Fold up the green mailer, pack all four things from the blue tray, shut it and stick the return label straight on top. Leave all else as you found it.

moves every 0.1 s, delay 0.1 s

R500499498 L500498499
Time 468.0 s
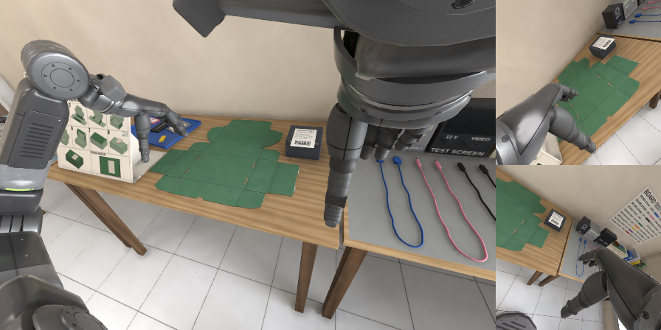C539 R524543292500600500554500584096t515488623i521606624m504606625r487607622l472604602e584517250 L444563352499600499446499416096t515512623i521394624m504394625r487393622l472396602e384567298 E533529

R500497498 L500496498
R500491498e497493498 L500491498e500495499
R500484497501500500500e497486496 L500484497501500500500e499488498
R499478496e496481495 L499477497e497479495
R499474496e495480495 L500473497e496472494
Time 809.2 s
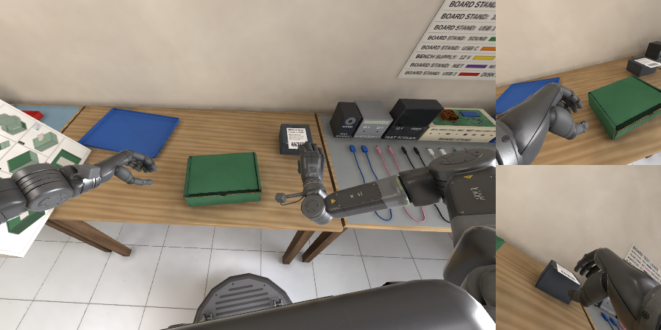C553 R548638364504557582503418557036t515521624i521572625m504573625r487573622l473575609e606581302 L430621333550586512500514401026t515474625i521433625m504433625r487432621l472430609e365556241 E491551

R501501504
R500504512
R499506517
R499505518
R500502516
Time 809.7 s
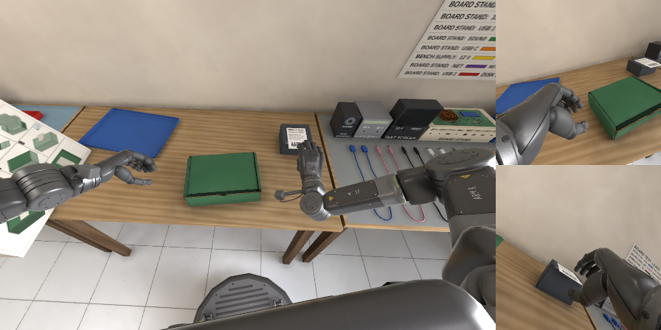C553 R548640370504557582503418557036t515521624i521572625m504573625r487573622l473575609e604582303 L430621333550586512500514401026t515474625i521433625m504433625r487432621l472430609e365556241 E491551

R501500515e495498505
R501499514e495497506
R501500514
R501500510
R501499505
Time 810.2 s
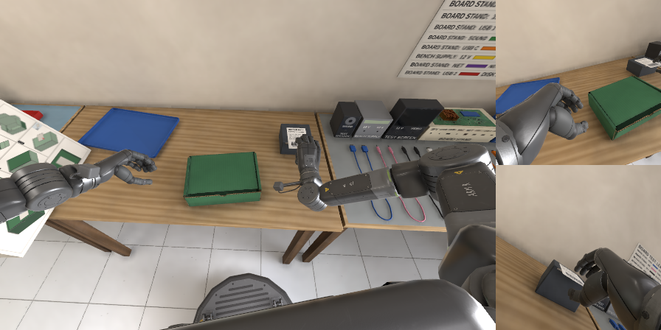C553 R548640377504557582503418557036t515521624i521572625m504573625r487573622l473575609e602581305 L430620333550586512500514401026t515474625i521433625m504433625r487432621l472430609e365556240 E491551

R501499501
hold
hold
Rt500505500i500495500m500495500r500494500l500495500
hold
Ri500495500m500495500r500494500l500495500
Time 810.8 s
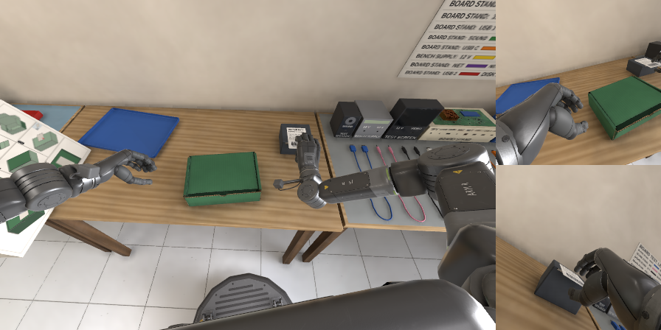C553 R548640377504557582503418557028t515526624i521568625m504568625r487567622l473571609e602581305 L430620333550586512500514401026t515474625i521433625m504433625r487432621l472430609e365556240 E491551

Rt500504500i500494500m500495500r500494500l500495500
Rt500504500i500495500m500495500r500494500l500495500
Rt500504500i500494500m500495500r500494500l500495500
Rt500504500i500494500m500495500r500494500l500495500
Rt500504500i500494500m500495500r500494500l500495500
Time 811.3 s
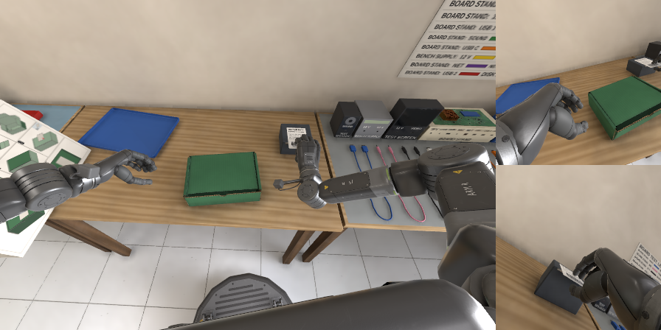C553 R548640377504557582503418557016t515530624i521560626m504562625r487559622l473564609e602581305 L430620333550586512500514401026t515474625i521433625m504433625r487432621l472430609e365556240 E491551

Rt500504500i500494500m500495500r500494499l500495500
Rt500504500i500494500m500495500r500494499l500495500
Rt500504500i500494500m500495500l500495500
Rt500505500m500495500l500495500
Rt500501500i500497499m500499500r501498500l500494500
